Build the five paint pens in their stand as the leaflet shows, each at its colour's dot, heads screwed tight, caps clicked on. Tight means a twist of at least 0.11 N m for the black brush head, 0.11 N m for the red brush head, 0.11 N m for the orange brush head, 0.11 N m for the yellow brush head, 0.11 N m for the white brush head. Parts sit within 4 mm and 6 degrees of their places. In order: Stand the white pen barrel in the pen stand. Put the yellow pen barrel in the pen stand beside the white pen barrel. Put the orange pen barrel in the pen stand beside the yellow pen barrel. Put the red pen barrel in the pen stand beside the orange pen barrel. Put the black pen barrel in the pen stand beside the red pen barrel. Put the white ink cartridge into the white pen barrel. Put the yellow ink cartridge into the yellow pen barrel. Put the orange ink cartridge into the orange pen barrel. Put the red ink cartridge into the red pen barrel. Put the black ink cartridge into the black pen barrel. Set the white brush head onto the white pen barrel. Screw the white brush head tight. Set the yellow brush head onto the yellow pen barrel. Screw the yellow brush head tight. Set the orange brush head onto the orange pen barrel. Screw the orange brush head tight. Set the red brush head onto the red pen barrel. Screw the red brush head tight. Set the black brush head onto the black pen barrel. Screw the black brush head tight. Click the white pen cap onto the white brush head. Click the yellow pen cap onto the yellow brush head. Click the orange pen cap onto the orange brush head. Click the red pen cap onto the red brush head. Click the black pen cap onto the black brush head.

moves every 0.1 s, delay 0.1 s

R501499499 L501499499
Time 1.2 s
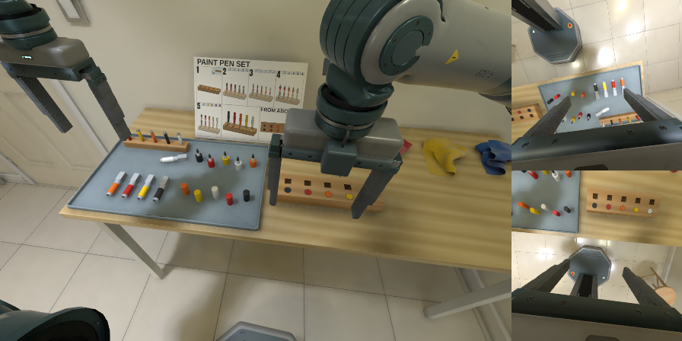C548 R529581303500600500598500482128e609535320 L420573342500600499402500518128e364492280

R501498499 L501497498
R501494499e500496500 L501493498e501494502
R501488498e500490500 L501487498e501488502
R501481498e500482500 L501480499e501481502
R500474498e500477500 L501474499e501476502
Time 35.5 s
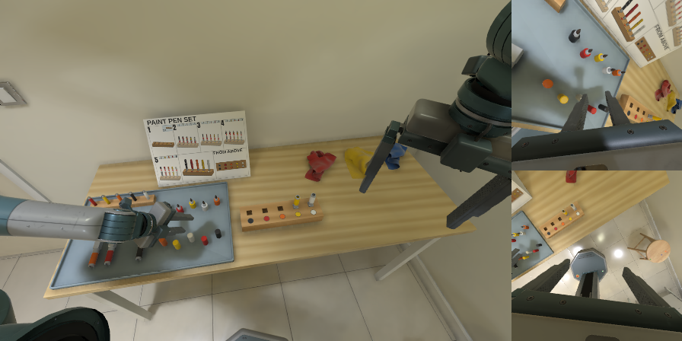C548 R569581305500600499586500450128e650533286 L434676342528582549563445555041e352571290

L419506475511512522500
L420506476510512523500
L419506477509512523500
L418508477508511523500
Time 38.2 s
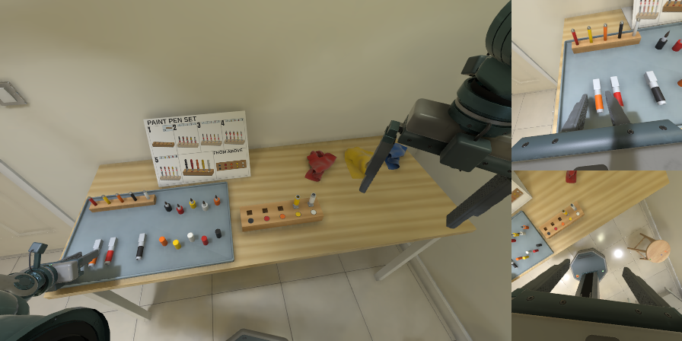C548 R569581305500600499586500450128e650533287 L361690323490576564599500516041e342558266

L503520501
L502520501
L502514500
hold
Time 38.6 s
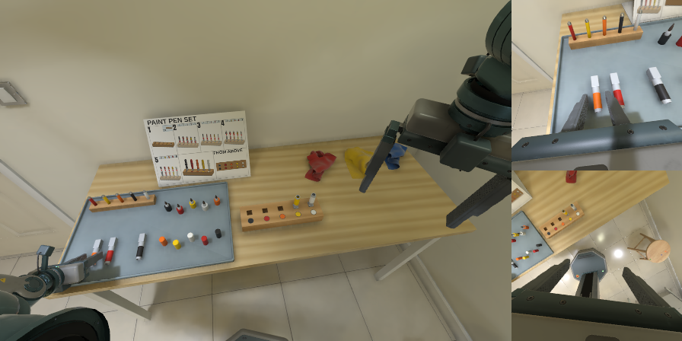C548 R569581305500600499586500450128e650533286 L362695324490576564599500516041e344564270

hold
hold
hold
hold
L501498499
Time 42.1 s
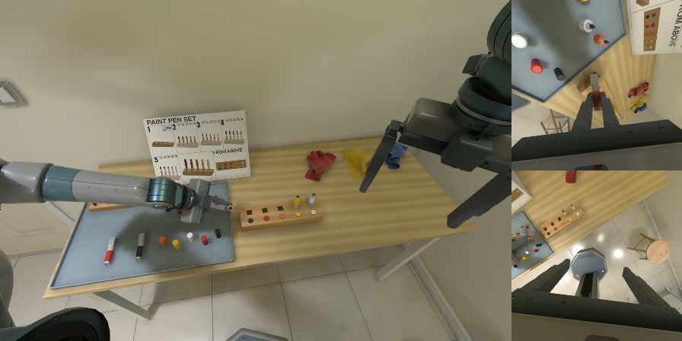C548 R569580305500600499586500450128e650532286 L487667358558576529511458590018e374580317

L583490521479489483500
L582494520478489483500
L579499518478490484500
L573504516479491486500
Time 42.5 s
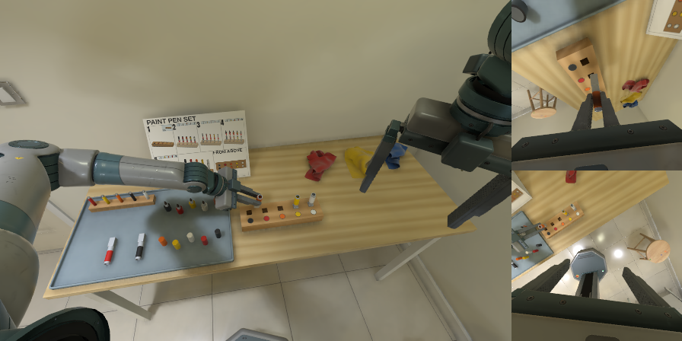C548 R569580304500600499586500450128e649532286 L513665365569570518494481598018e391585330

L555511513483493489500e553503527
L535516510487494492500e542500520
L517515506e526499512
hold
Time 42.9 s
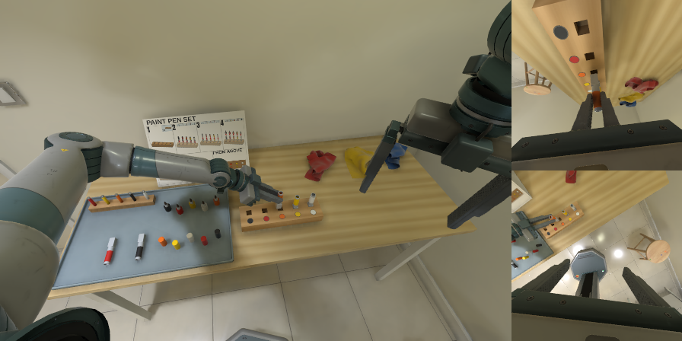C548 R569581304500600499586500450128e649532286 L527670369575565512486498599018e405586337

L501503500
hold
hold
hold
hold
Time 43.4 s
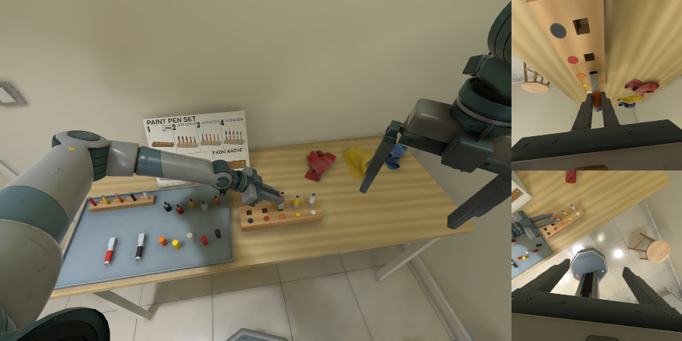C548 R569581304500600499586500450128e649532286 L528671369575565512485499599018e406586337

hold
L499499497
L499499496
hold
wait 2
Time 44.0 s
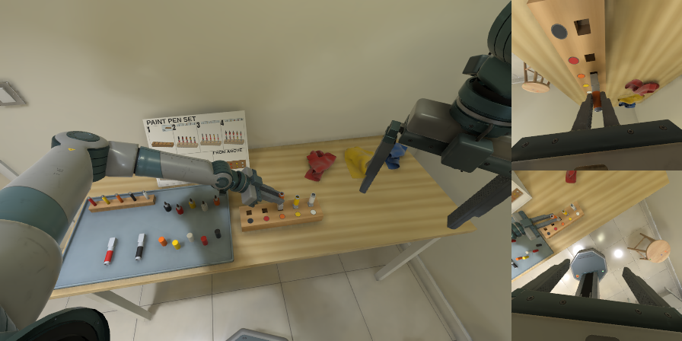C548 R569581304500600499586500450128e649532286 L527671369575565512485499599018e406586337

hold
L501500499
L502502499500499500500
L502505499
L501508499
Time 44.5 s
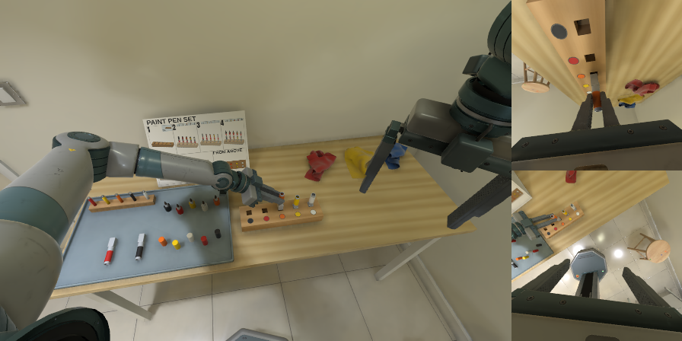C548 R569581304500600499586500450128e649532286 L528672369575565512485499599018e406587337

L500512498
L500516497
L500518497
L500518498
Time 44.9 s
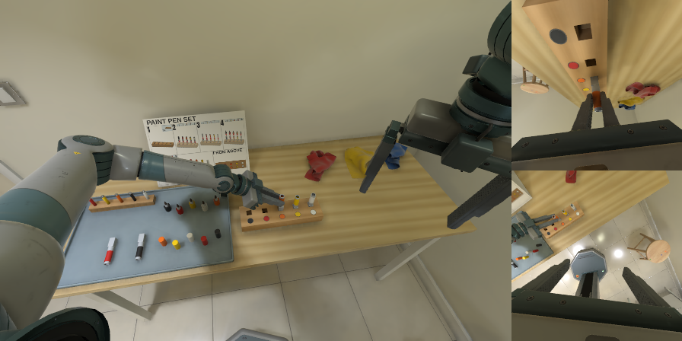C548 R569581304500600499586500450128e649532286 L528677369575565512484499599018e408589337

L501512498
L501506498
hold
hold
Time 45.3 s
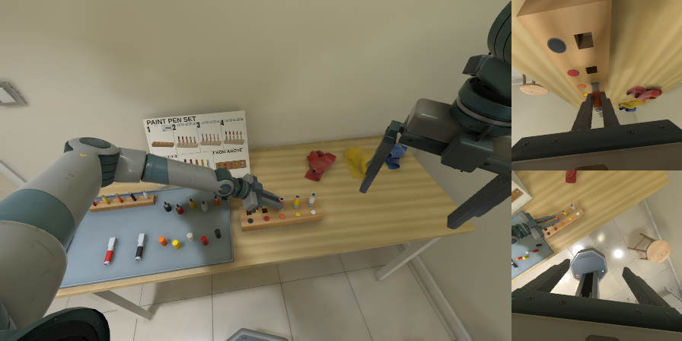C548 R569581304500600500586500450128e649532286 L528680369575565512485499599018e410590337

hold
hold
L500500498501500500523
hold
hold
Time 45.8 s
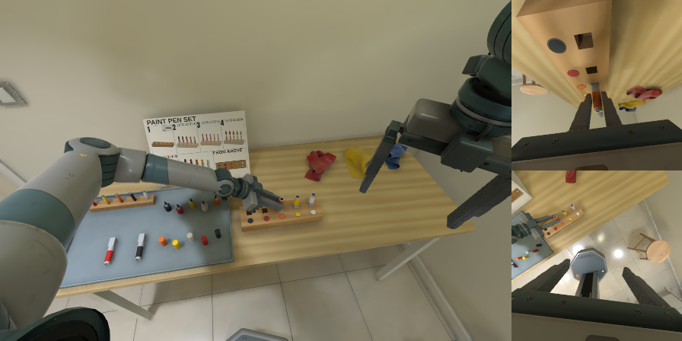C548 R569581304500600499586500450128e649532286 L528680369575565513485499599041e410591337

hold
hold
hold
hold
L501486498
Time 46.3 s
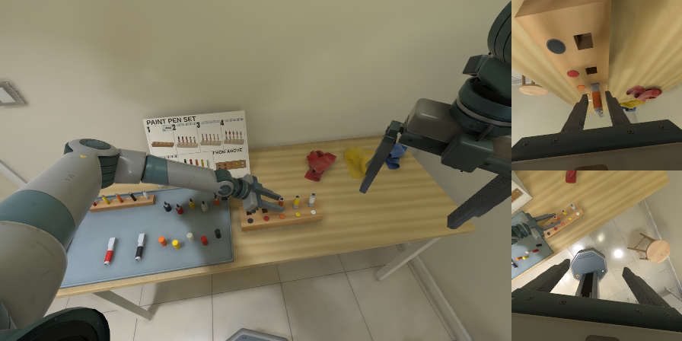C548 R569581304500600499586500450128e649532286 L528680369575565513485498599041e409591337

L500474497
L491465495504502503500
L478465492509504506500
L456474486516506510500
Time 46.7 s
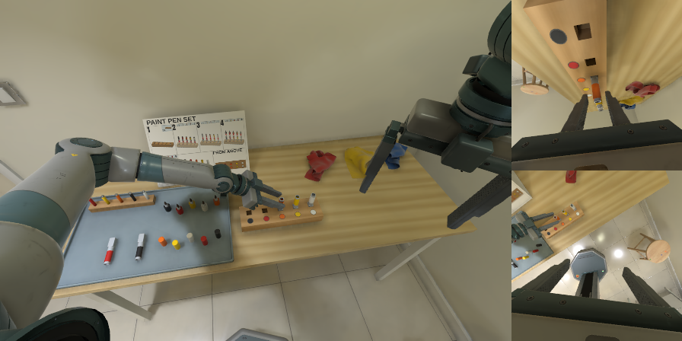C548 R569581304500600499586500450128e649532286 L524670368573567514487493599041e403589335

L438485480521508513500
L424496477524510515500
L419502477524511517500
L416506477524512518500
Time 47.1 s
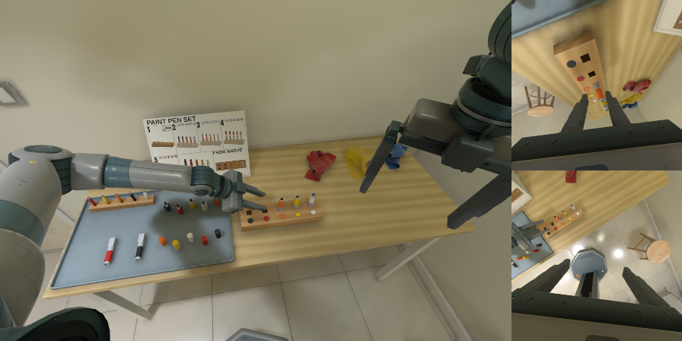C548 R569581304500600499586500450128e650532286 L504669362565573524499470595041e385587325

L416508478523512519500
L416509478522513521500
L418508479521513521500e456478463
L417508477520514522500
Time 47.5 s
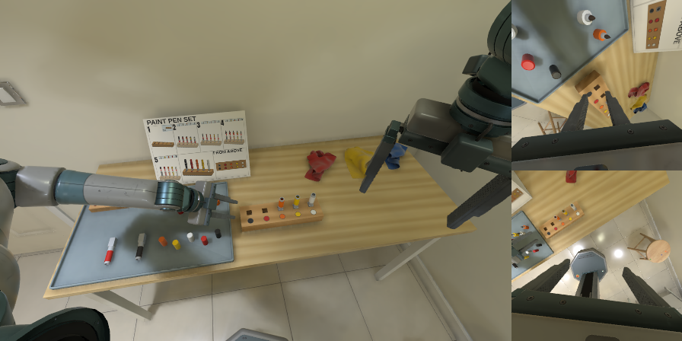C548 R569581305500600499586500450128e650532286 L478671355552578535521449584041e369582312

L415508476519514523500
L414509474518514524500
L414510473517514525500
L417510472516515525500
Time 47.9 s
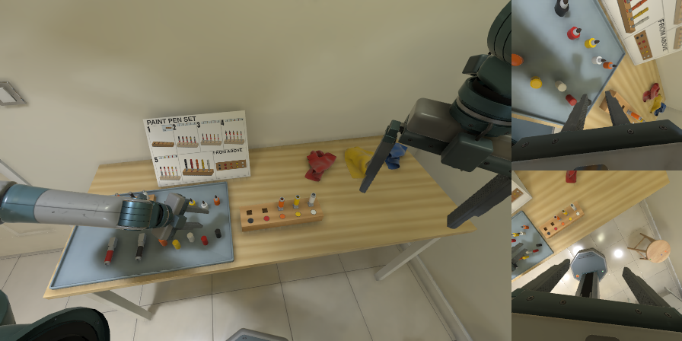C548 R569581305500600499586500450128e650532286 L447675347535582545550443565041e357575297

L420510471515515526500
L421511472514515526500
L421511473513514527500
L418510476512514527500
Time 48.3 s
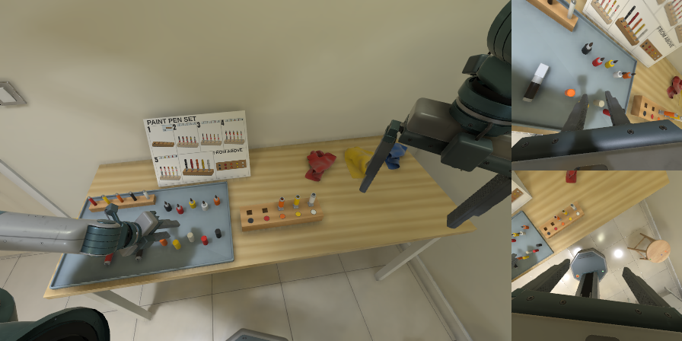C548 R569581305500600499586500450128e650533286 L425678339522582552572450548041e348569283

L416509477510514528500
L416508479509514529500
L417510479508514529500
L420511478507514528500
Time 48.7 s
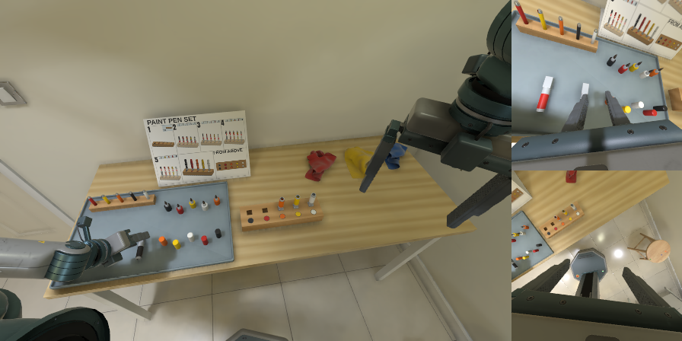C548 R569581305500600499586500450128e650533287 L399682332505581559591471531041e344562273

L425513477505513527500
L439516479504510523500
L455516484503508518500
L473513490501505512500
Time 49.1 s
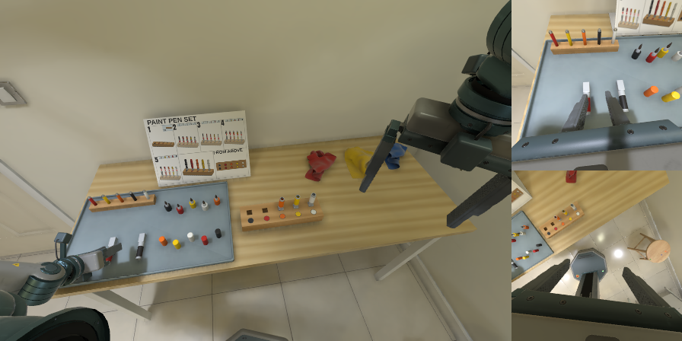C548 R569581305500600499586500450128e650533287 L377687326492577563598497517041e343561269

hold
L495502498500500503500
hold
hold
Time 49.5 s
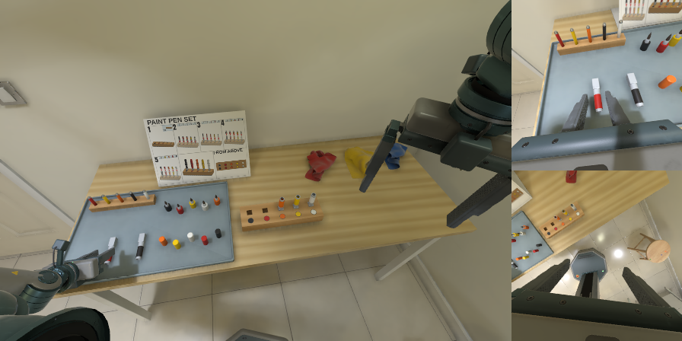C548 R569581305500600499586500450128e650533287 L374689325489577563599501516041e343562270

hold
hold
hold
L502499500
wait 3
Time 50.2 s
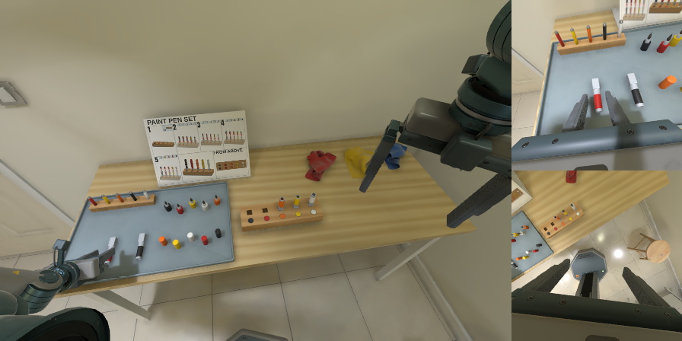C548 R569581305500600499586500450128e650533287 L375689325489577563599501516041e343562270

hold
L500507499
L500516500e505513512
L500521500e507516517
L500520501
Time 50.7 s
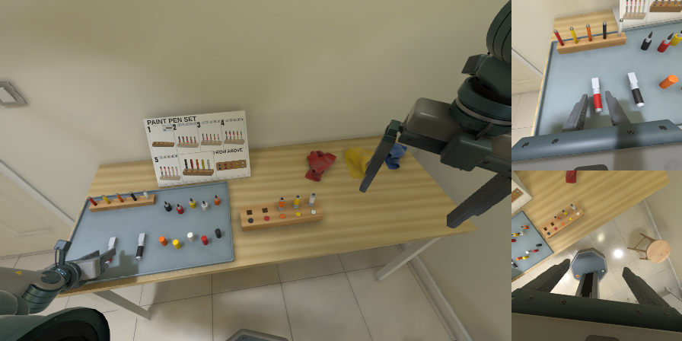C548 R569581305500600500586500450128e650533287 L375692325489577563599500516041e344566273

L501513500
L500507499
hold
hold
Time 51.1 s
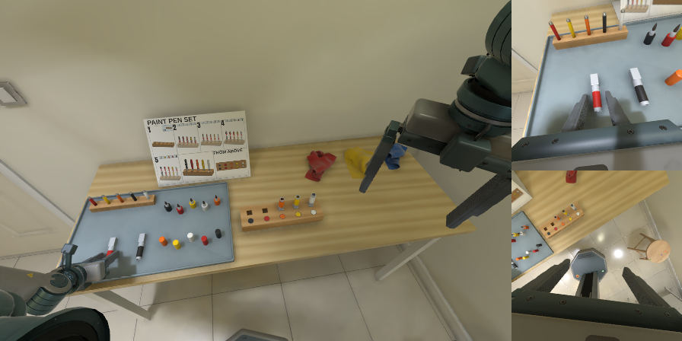C548 R569581305500600499586500450128e650533286 L375696326489576564599500516041e346568275

hold
hold
L501498498
L501497498500500500460
L501497498500500500460
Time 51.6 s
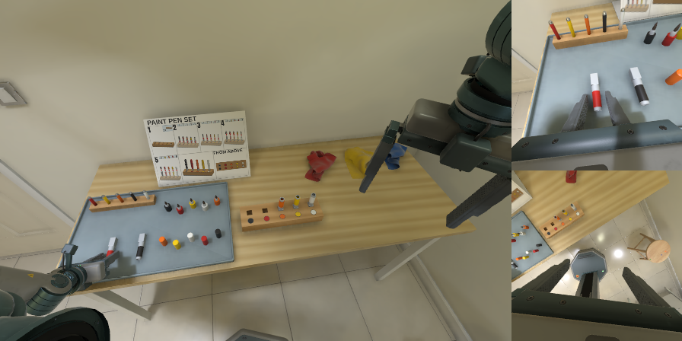C548 R569581305500600499586500450128e650533287 L375696325489577563599500516030e346568275

L500498498500500500470
hold
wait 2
L506487500500499497500
L514476502499497492500
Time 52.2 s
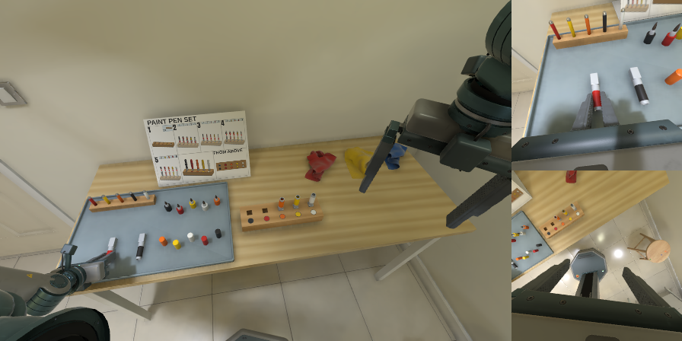C548 R569581305500600499586500450128e650533287 L375696325489577563599500516018e345568275

L531467506498493485500
L548465511497490479500
L563469516496488474500
L571474521494487472500
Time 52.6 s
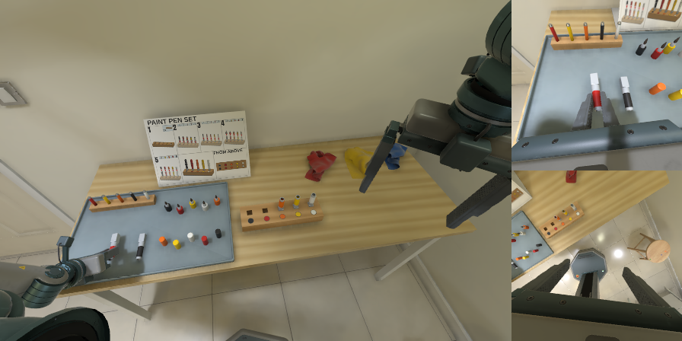C548 R569581305500600500586500450128e650533287 L387686328499580560595482526018e344562271

L576478522493486470500
L578480523491486470500
L578483522490486471500
L577485524488485472500
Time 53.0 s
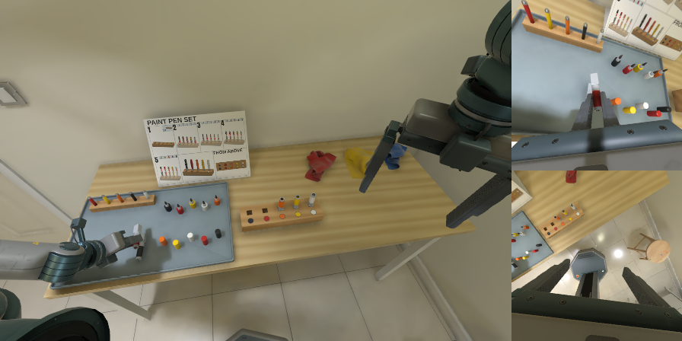C548 R569581305500600499586500450128e650533287 L408680335514582555581459541018e345564276

L580485524487485472500e516516538
L582483524486485473500e520516543
L582484523485485473500
L581486523484485474500
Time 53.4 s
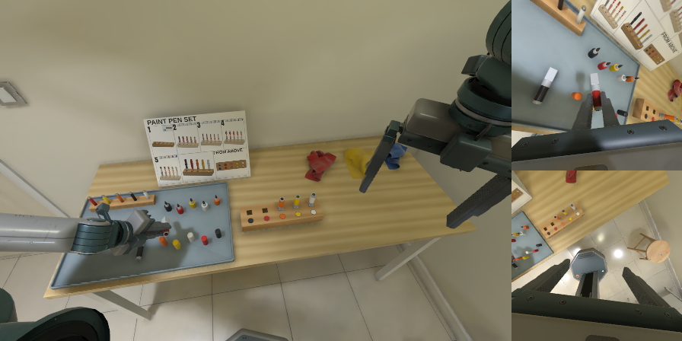C548 R569581305500600499586500450128e650533286 L436675344533583546554444562018e350569288

L579487522482486475500
L579485522481486476500
L578483521480486477500
L579482521479486477500
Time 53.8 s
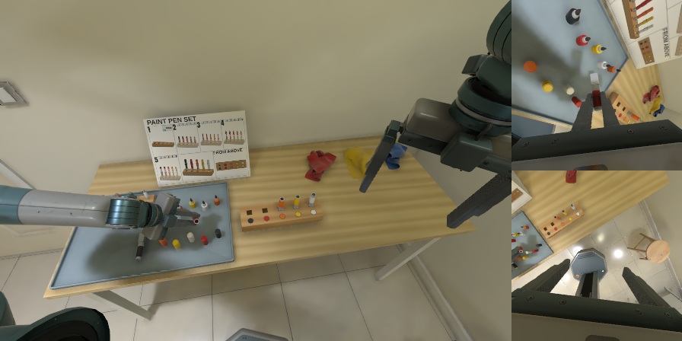C548 R569581305500600499586500450128e650532286 L461671352548580536528447580018e359574302

L580482522478486478500e542510549
L581483525477487479500
L581485525476487480500
L580489523476488481500
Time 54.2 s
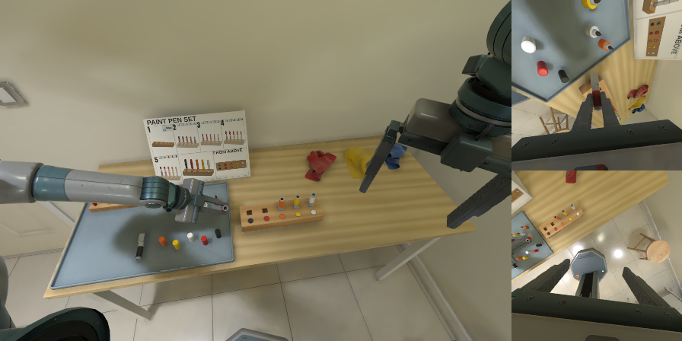C548 R569581305500600500586500450128e650532286 L483667358561575526507463593018e373577318

L575495519476489483500
L568501517478490484500
L553509513481492487500
L535516509486493491500
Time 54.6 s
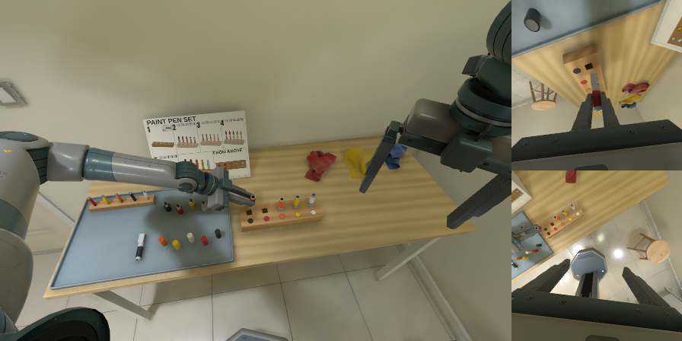C548 R569581304500600499586500450128e649532286 L508667365573567513490492599018e390578332

L519515506491495494500
hold
hold
hold
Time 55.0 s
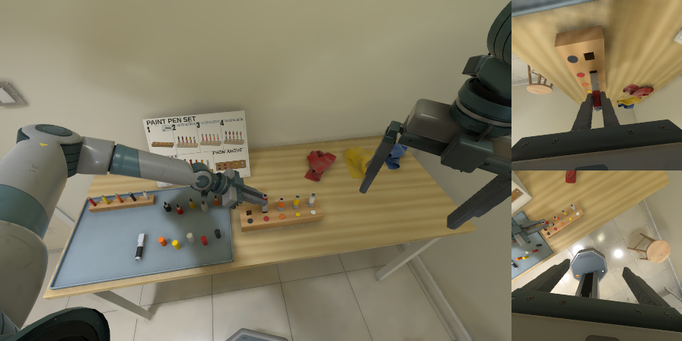C548 R569581304500600499586500450128e649532286 L513671367576564511485500599018e395581334

hold
hold
L501500498
L500501498
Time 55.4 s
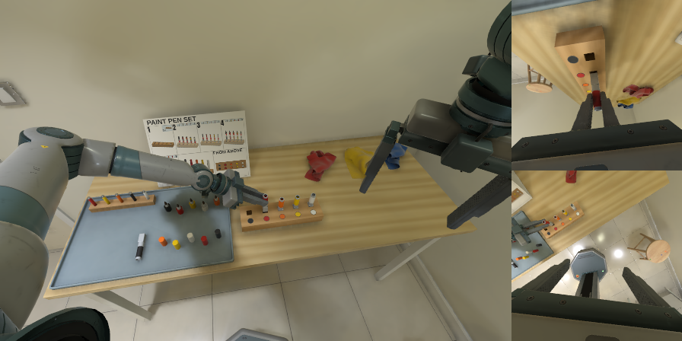C548 R569581304500600499586500450128e649532286 L513671367576564511485500599018e395581334

L500504498
L500507498
L500511498
L500515498
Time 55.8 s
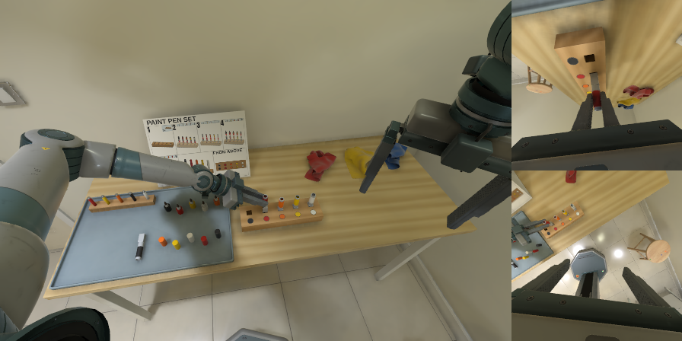C548 R569581304500600499586500450128e649532286 L513673367576564511485500599018e396583333

L500518498
L500518498
L500513497
hold
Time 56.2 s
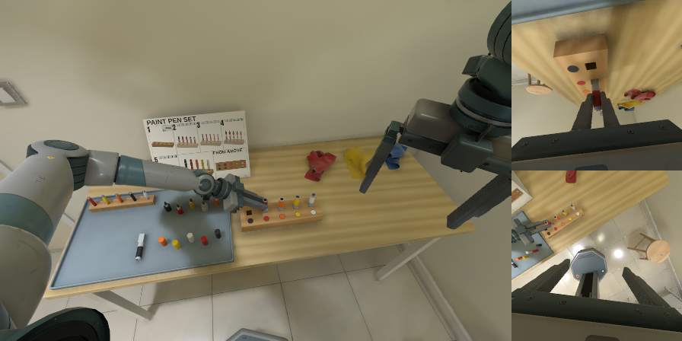C548 R569581304500600499586500450128e649532286 L513679367576564511485500599018e396590331

hold
hold
L500501498500500501500
hold
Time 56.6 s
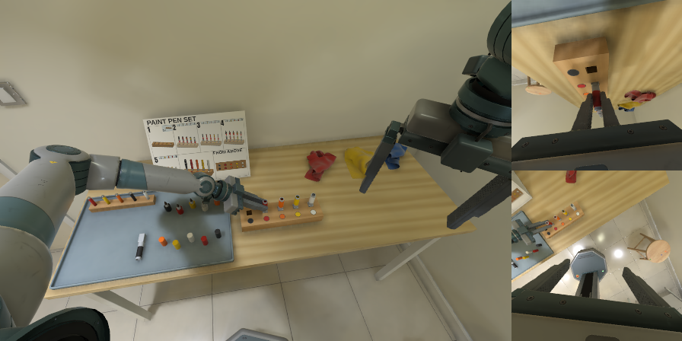C548 R569581304500600500586500450128e649533286 L513679367576564512485500599018e396590331

hold
hold
L500501498500500500523
hold
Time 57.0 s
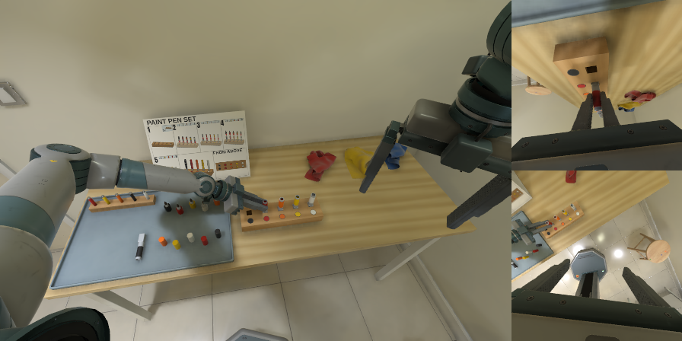C548 R569581305500600499586500450128e649533286 L513679367576564512485500599018e396590331

hold
hold
hold
hold
hold
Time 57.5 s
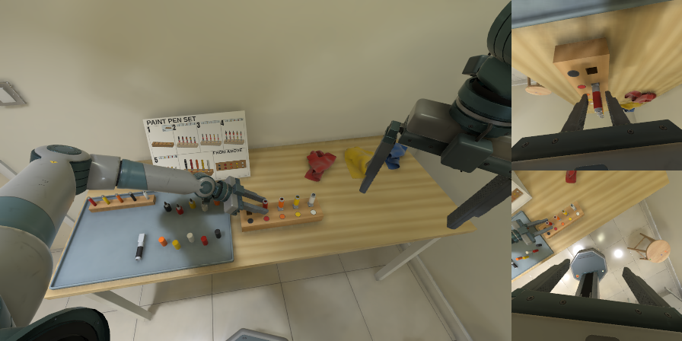C548 R569581304500600499586500450128e649532286 L513680367576564512485500599041e396590331

L500498499
L500498498
hold
L500498498
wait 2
L501486499
L500475499500500501500
